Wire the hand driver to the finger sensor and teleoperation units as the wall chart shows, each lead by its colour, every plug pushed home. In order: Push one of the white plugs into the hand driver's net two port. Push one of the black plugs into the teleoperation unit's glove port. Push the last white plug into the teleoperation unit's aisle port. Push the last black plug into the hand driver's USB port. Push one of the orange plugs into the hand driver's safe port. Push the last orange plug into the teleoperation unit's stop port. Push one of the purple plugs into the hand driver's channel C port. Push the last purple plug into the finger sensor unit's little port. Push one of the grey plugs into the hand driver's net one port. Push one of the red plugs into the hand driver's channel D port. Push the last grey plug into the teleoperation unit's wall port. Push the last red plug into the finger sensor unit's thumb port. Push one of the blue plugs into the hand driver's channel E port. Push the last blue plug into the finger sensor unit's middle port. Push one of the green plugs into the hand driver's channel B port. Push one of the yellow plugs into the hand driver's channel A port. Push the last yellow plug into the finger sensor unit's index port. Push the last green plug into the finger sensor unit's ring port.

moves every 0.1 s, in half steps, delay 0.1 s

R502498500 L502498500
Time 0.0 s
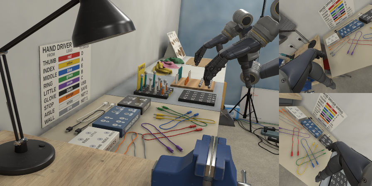C516 R585558584500600500401500515096t515488623i521606624m504606625r487607622l472604602e644570610 L569550465500600500599500485096t515512623i521394624m504394625r487393622l472396602e617560421

L504500502500504500500
L505504510496516500500e502500496
L509510525494534500500e507496486
L516518539492554500500e511494481
L523524549492568502500e515492475
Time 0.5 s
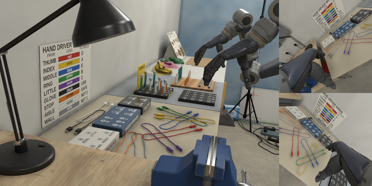C516 R585558584500600500401500515096t515488623i521606624m504606625r487607622l472604602e644570610 L570552470500600495592498461096t515512623i521394624m504394625r487393622l472396602e618560418

L531524554496574502500e518492471
L535524552500572502500e517492473
L536520546504564502500e515494477
L532514536508550502500e513494483
L523508523508532500500e511498487
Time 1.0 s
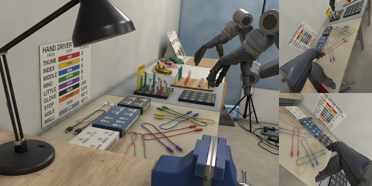C516 R585558584500600500401500515096t515488623i521606624m504606625r487607622l472604602e644570610 L578558482495600496555499417096t515512623i521394624m504394625r487393622l472396602e622557412

L511502511504514500500e504500494
L504500502502504500500e500504502
Le500502502
hold
hold
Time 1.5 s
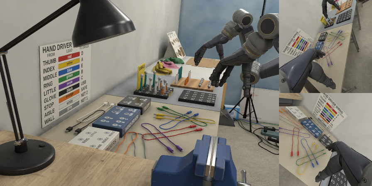C516 R585558584500600500401500515096t515488623i521606624m504606625r487607622l472604602e644570610 L580559484495600499546502411096t515512623i521394624m504394625r487393622l472396602e624557411

hold
L504498500
hold
L504498500
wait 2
L502498500
R502488500e500490500 L502488500e498488500
R502472500e500474500 L502472500e500472500
R504456500e498460500 L504456500e498458502
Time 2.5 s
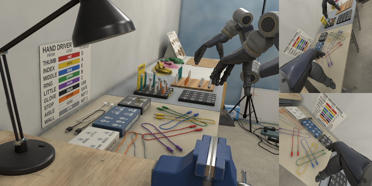C516 R584556584500600500401500515096t515488623i521606624m504606625r487607622l472604602e644569610 L580557484495600499546502411096t515512623i521394624m504394625r487393622l472396602e624556411

R504448498e496452500 L504448500e496454502
R502450498e496454500 L502450500e496454502
R502458500e498460500 L502458500e498458502
R502464500e500464500 L502464500e500464502
R502470500e504470498 L502470500e502470500
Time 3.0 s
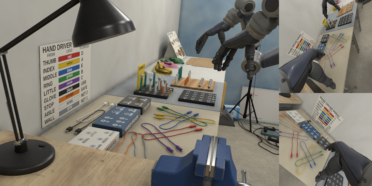C516 R585542584500600500401500515096t515488623i521606624m504606625r487607622l472604602e643554610 L580543485495600499547502412096t515512623i521394624m504394625r487393622l472396602e623542411

R502484500e506482498 L502484500e504482500
hold
hold
R502498500
hold
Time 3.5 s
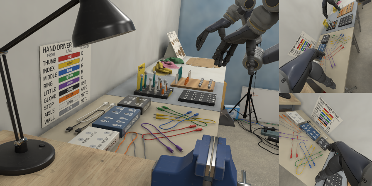C516 R585540584500600500401500515096t515488623i521606624m504606625r487607622l472604602e644552610 L580541485495600499547502411096t515512623i521394624m504394625r487393622l472396602e624540411

hold
B503500501
B509499504
B516499507
B522498510
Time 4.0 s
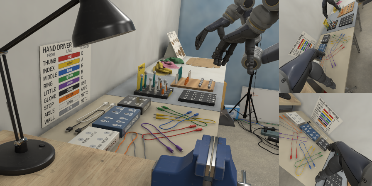C516 R581540584500600500401500513096t515488623i521606624m504606625r487607622l472604602e639552610 L577541484494600499548502412096t515512623i521394624m504394625r487393622l472396602e621540411

B529498512
B535497515
B541497517
B545497519
B549497520
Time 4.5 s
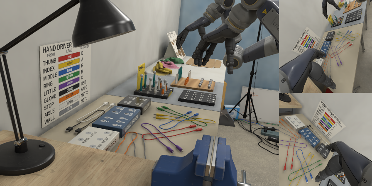C516 R556540580500600500400500508096t515488623i521606624m504606625r487607622l472604602e613552610 L558541481495600499553502415096t515512623i521394624m504394625r487393622l472396602e607540410

L502498498 B551496522
B553496523
B555497524
B556497523
B554496523
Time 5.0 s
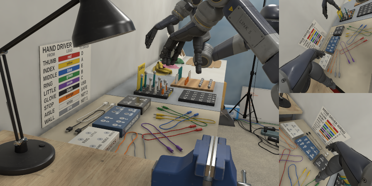C516 R524540573500600500400500499096t515488623i521606624m504606625r487607622l472604602e583552608 L535541474495600498559502420096t515512623i521394624m504394625r487393622l472396602e591539408

B552496522
B550497521
B547497520
B542497519
B537497516
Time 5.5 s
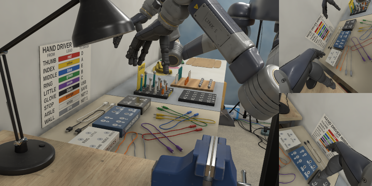C516 R492540563500600500400500491096t515488623i521606624m504606625r487607622l472604602e546552603 L510541465495600498566502425096t515512623i521394624m504394625r487393622l472396602e572539404

B532498513
B526498511
B519498508
B512499505
hold
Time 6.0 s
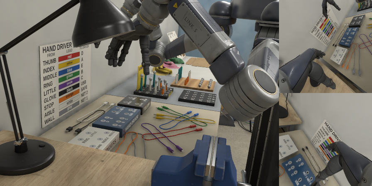C516 R475540557500600500401500487096t515488623i521606624m504606625r487607622l472604602e526552599 L498541460495600498569502428096t515512623i521394624m504394625r487393622l472396602e561539401

hold
hold
hold
hold
R518500495e505490518
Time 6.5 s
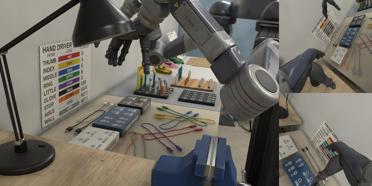C516 R475540557500600500401500487096t515488623i521606624m504606625r487607622l472604602e524552598 L498541460495600498569502428096t515512623i521394624m504394625r487393622l472396602e560539401

R541498488e510480535
R545498488e510480535
R536498492e509482527
R522498495e505490514
hold
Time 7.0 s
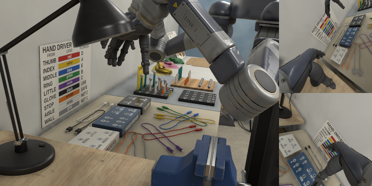C516 R483540555500600500401500487096t515488623i521606624m504606625r487607622l472604602e526548605 L498541460495600498569502428096t515512623i521394624m504394625r487393622l472396602e560539401

hold
hold
L504498500
hold
hold
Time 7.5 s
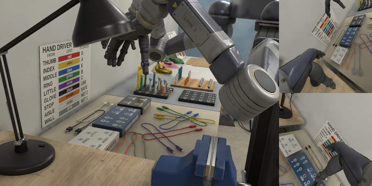C516 R484540554500600500401500487096t515488623i521606624m504606625r487607622l472604602e527548606 L498541460495600498569502428096t515512623i521394624m504394625r487393622l472396602e560539401

R504496500
hold
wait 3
Ri498500500m500488501r500494501l500499500
Ri496500500m500457488r500467498l502482507
Ri495500500m502441464r502438474l505451500
